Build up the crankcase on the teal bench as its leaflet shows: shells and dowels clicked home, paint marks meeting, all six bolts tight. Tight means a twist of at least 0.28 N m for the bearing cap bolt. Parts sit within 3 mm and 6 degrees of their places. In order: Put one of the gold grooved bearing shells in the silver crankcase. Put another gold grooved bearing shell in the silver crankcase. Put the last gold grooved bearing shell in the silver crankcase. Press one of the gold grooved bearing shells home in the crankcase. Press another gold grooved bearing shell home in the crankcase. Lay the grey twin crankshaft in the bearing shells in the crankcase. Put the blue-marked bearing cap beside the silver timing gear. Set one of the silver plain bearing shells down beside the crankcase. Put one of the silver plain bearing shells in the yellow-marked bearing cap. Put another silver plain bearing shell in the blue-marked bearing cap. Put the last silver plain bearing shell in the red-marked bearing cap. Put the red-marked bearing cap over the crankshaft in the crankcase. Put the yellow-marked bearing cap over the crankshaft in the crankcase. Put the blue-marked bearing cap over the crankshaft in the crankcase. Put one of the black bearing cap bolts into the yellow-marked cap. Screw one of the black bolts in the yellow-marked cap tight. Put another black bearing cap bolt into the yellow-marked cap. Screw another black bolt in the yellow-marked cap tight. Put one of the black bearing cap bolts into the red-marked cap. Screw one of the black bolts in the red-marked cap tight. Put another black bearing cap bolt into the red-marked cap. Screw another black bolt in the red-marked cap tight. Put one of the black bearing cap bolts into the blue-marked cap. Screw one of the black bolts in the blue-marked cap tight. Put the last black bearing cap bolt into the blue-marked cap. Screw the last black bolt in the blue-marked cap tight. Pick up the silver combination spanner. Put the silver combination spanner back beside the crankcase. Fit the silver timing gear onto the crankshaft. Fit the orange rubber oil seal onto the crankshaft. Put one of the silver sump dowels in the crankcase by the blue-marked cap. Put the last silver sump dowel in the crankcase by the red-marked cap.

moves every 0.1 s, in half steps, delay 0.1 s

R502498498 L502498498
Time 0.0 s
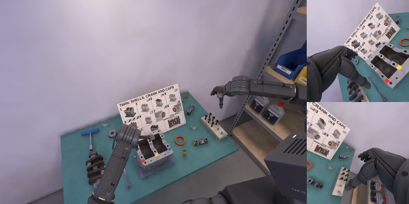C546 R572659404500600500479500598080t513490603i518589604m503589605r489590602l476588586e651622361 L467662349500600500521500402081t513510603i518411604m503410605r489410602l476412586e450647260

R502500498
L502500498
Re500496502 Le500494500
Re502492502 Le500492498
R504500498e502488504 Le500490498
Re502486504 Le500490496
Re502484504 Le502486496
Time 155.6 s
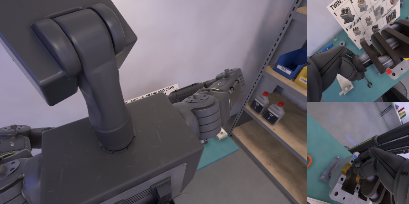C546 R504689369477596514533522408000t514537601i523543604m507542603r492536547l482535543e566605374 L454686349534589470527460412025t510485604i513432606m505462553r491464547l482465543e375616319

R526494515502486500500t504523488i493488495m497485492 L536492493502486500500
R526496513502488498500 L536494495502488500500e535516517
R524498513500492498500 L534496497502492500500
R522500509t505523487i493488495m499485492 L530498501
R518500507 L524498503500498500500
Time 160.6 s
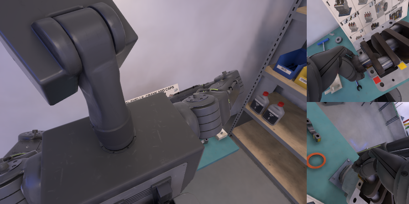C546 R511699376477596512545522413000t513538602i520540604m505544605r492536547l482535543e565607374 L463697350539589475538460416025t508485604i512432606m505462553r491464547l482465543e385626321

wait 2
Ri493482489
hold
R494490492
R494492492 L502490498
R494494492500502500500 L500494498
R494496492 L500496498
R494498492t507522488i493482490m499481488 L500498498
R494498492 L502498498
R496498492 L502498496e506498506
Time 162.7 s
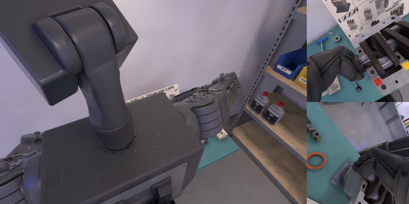C546 R511704376477597512544522413000t513538602i520539604m504543605r492536547l482535543e564610374 L463701350538589475537460416025t508485604i512432606m505462553r491464547l482465543e386628320

R494496494 L502496498
R494494494 L502494498
R494494494 L502494498
hold
hold
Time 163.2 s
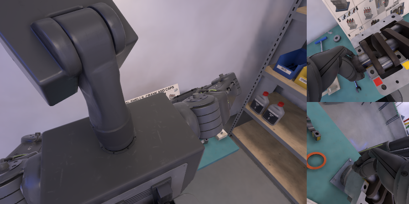C546 R511705376477596512544522413000t513538602i520539604m504543605r492536547l482535543e563610374 L463702350539589475537460416024t508485604i512433606m505462553r491464547l482465543e386629320

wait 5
R494494494t506520490i493483490m499484490 L502494498t506472492i505537487
R492504494t503509496i497492496m500492496 L504506498t503486498i502518497
R492506494t500499500i500501500m500499500 Lt500501500i500499500
Rm500501500 L502506498
Rt499499500i499502500m500502500 Lt500501500i500498500
Rt500498500i499501500m500502500 Lt500501500i500498500
Rt500497500i500503500m500504500 L502504498t500503500i500496500
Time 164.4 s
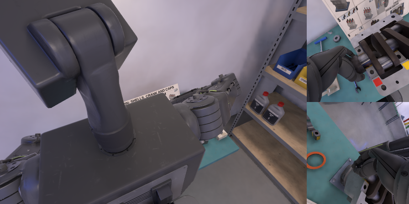C546 R511705375476596512544522413000t513536603i522542605m505545605r492536546l482535543e563611375 L463703350539589476537461416028t508487604i512431606m505462552r491464547l482465543e387629320

Rt500487501i500513500m499510500r500499502l500500502 Lt502511500i500491500m500502503r500500501l500500502
Rt500481502i499520499m500515500r500498506l500499502 Lt504514500i501490500m500501507r500502505l500501502
Rt500479501i497524497m500518500r500496507l500498505 Lt504509500i501494500r500501504l501502505
Ri498515499r500498509l500499503 Li501500500m499499510r501502504l500501503
Rt500493500i499506501r499500508 Lt501500500i500502500m499499509r501502503
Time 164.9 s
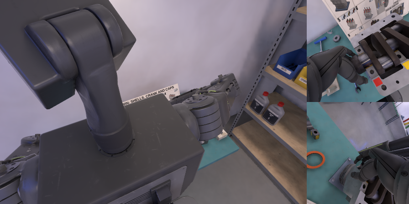C546 R510705375476596512544522413031t513518604i521562604m505561605r492534550l482534545e562611375 L463703350539589476537461416045t511500604i513420606m506464557r491466551l482466545e387629320

Ri500500502r499501508l501500503 Lm500498508r500501503l500500501
Ri500498501r500501507l500500501 Lm500498506r500499503l501501503
Rr500501507l500500501
Rr500502506l500500501
hold
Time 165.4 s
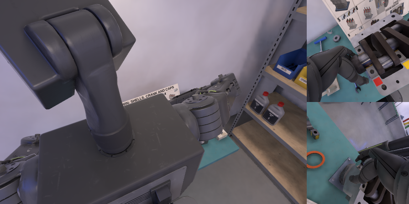C546 R510704375476596512544521413044t512511604i520568605m505567605r492533556l482533549e563611375 L463703350539589476537461416045t512500604i513422606m505463566r492466556l482468550e387629320

hold
Lm500499502
Rr500502504 Lm500499501
hold
R504506498e494498504 L500498500m500499500
R506496498r500502503 L498488502m500499500
R510482496 L492476506m500499499e488478510
R512464494 L484460510
R514448492r500499498 L478450513m500500498
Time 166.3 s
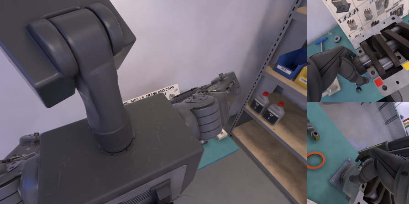C546 R511703375477597512544521413044t512511604i520568605m505567605r492535559l482533550e563610375 L462701351539589476537461416045t512500604i513422606m505462565r492466556l482468550e386628320

R514440488r500499497 L472444511
R514440488r500499497 L472446509500502500500m500501498
R512444488 L474450511
R510454492 L480460509m500501499e482468507
R508466494 L484470506
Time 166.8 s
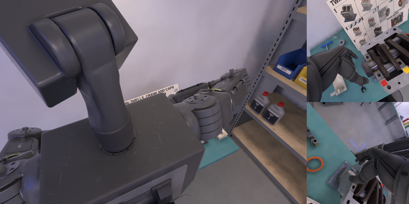C546 R514691373477596512544522413044t513511604i520567605m505567605r492534556l482533550e570603372 L458690354539589475536461416045t512500604i513422606m505463563r492466556l482468550e381621321

R504478496 L490480502
R502488496 L494488500
hold
hold
hold
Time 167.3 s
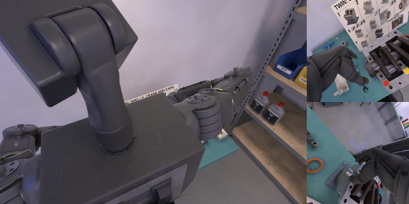C546 R515688373477596512544522413044t513511604i520567605m505567605r492534556l482533550e572601371 L456687355539589475536461416045t512500604i513422606m505463562r492466556l482468550e379618322

R500498498
hold
R498498498
R496498496 L498500496
L496500496
R498498496
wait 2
